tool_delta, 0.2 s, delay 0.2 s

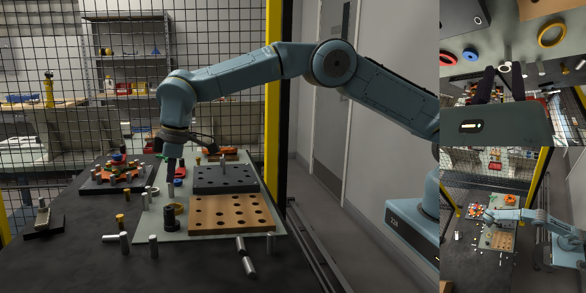R -121 262 691, -17 99 -1, 6 0 -100, 32. Base. Camera 318, -1 27 96, 100 3 0

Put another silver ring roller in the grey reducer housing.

R500506522500499500495
